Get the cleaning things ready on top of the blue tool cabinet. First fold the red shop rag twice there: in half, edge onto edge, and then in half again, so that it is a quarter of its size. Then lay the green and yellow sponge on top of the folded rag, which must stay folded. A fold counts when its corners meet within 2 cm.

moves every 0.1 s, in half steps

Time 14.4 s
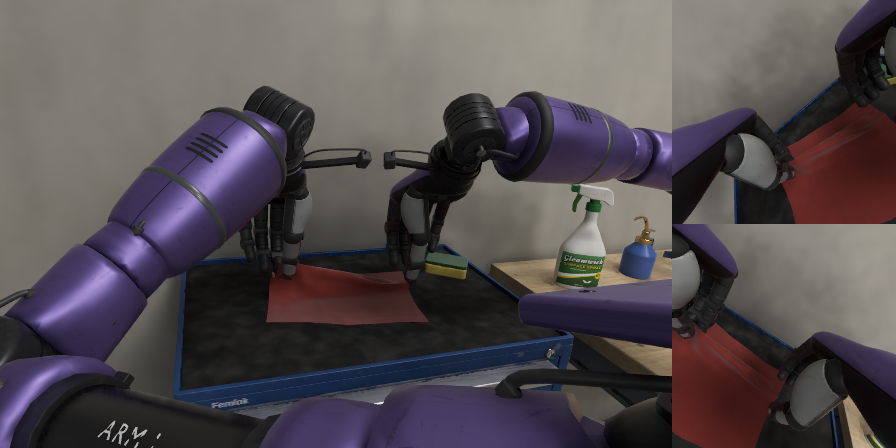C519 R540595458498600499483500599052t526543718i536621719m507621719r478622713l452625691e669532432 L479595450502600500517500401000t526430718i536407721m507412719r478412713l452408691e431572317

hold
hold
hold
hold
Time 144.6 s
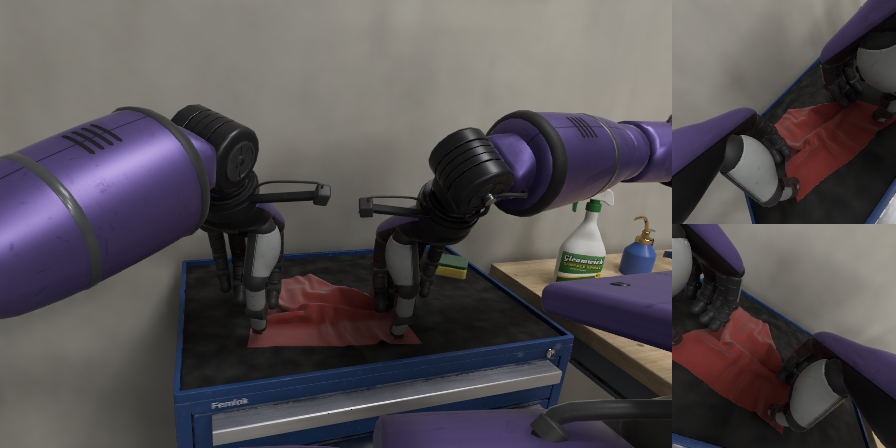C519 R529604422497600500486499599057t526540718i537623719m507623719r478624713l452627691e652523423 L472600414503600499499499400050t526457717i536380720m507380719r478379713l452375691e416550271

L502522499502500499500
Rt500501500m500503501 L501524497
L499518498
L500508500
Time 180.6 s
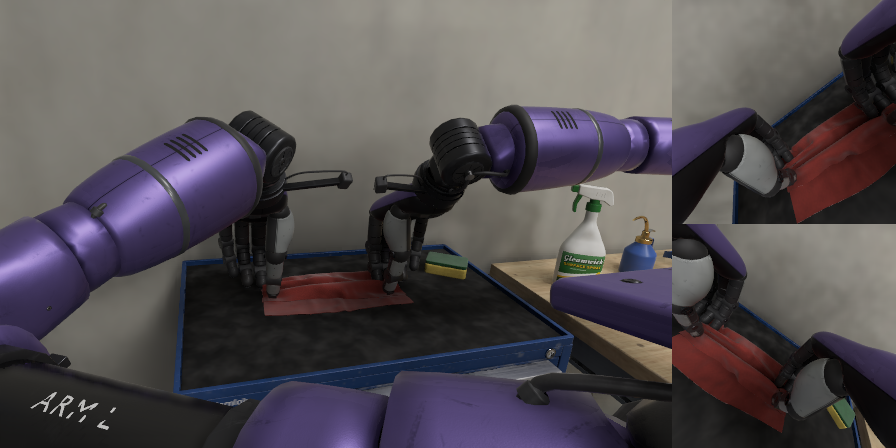C519 R530604457496600500471499596013t526563718i537602720m507602719r478601713l452604691e666522429 L471604447503600501524500403014t526438717i537397720m507398719r478397713l452394691e423556304

Ri500496499m500498500r500498500l500498500 Lt500501500i500500499m500498501r500505500l500505500
Rt500501499i500500499m500502500r500502500l500502500 L501508496t500502500i500498500m500496501r500501500l500502500
R502504495t499488501i500510500m500510501r500512501l499512501 L502508493t500511500i500489500m500488501r500489501l499490501
R504504492t499477502i500518501m500517501r501512499l501515500 L503508490t500521500i500482500m500484500r500476500l500477500
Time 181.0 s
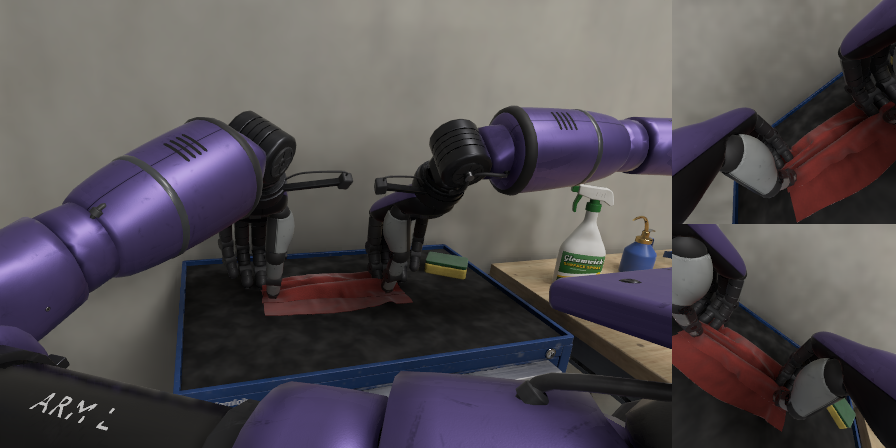C519 R530604457497600500471499596005t527569716i537599718m507601718r478599713l452602691e666522429 L471604447503600501524500403016t526438717i537396719m507397719r478400713l452396691e423556303

R502504493t499476502i500520501m500517501r500518500l501513500 L503508490t500523501i500482500m500484500r501482500l501482500
R502504493t500478502i500516501m500516502r500513500l501513500 L503506490t500521501i500482500m499481501r500486499l501486499
Rt500483501i500511500m500512501r499510501l500510500 L503506490t500517501i500487500m499484501r500493500l500492499
R502506493t500485501m500509501r500504500 L503506490t500515500i500491500m499486501
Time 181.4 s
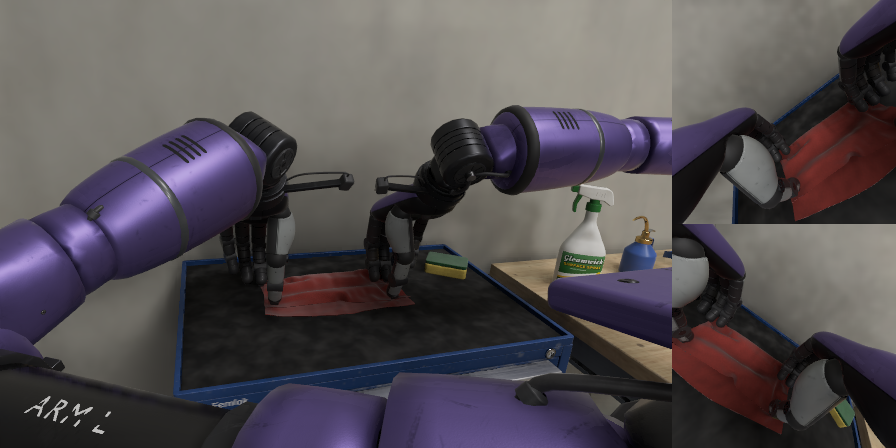C519 R531604456496600500471499596051t526545717i537623719m507621718r478620713l452623691e667522430 L472604446503600501524500403060t526460717i537372719m507375718r478375713l452372691e422556302

R502506493i500501500m499507501 L503508490t500512501i500497501l500498500
R502506493t500499500i500501500r500499500l500499500 L501508491t500501500i500497500m500495501r500501500l500501500
R501506491t501510499i500496499m500499500 L503506490t500488500i500503500m500502501
Rt502520498i500492499m500496500 L503508490t501479498i500509499m501506500
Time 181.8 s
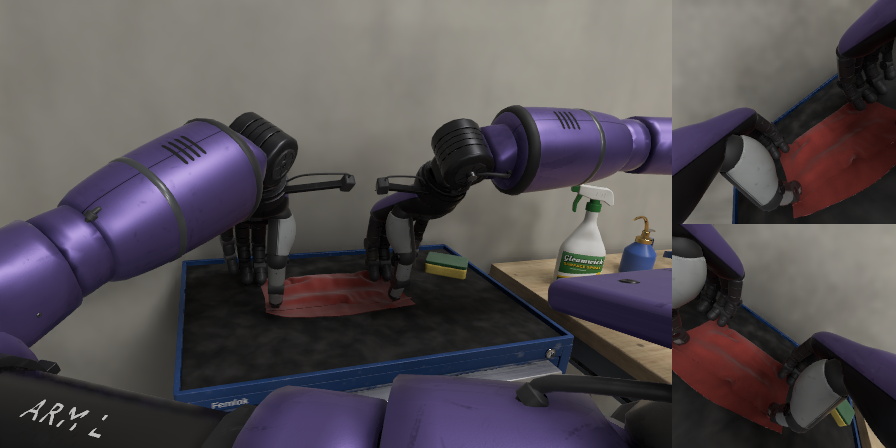C519 R531604455496600500471499596056t526542717i537625719m507625718r478621713l452625691e667522430 L472604444503600501524500403068t527463717i537368719m507369718r478374713l452370691e422556301

R502506493t502526495i500488498m500493499 L503508490t502473495i499513498m501508499
L503508490t501481496r500501500l500501500
R502504493t500507498m500496500r500497500l500496500 L503506490t500494499i500505500m500504501r500504500l500504500
Rt499496502i500500501r500496500l500495500 L505504490t499505502i500500501l500505500
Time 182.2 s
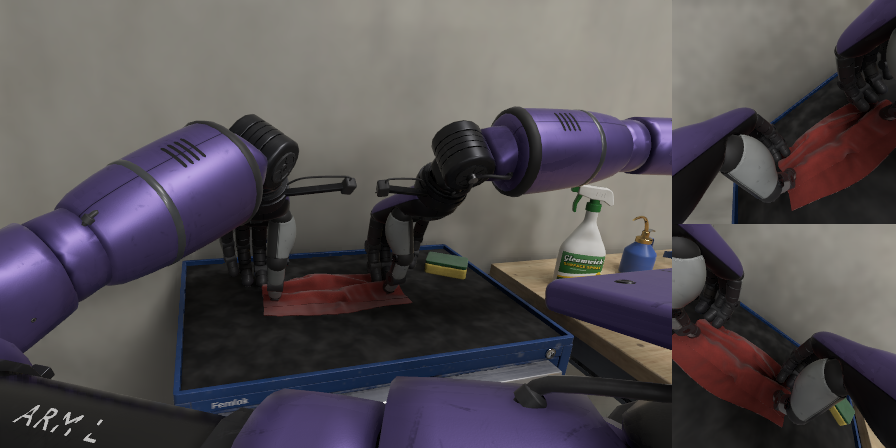C519 R531604455496600500471499596023t528567712i537614717m507618717r478620713l452624691e667522430 L472604443503600502524501403033t528438713i536380717m508377717r478375713l452371691e422556300

Rt499491503i500503501m500500501r500496500 L505504490t499509503i500498501r500504500
Rt499491503i500503501r500497500l500497500 L503506490m500501501r500504500l500504500
Rt499493502m500500502r500497500 L501506491t499506502
Rt500494502i500502501m500501502r500498500 Lt500505502i500499501m500500501
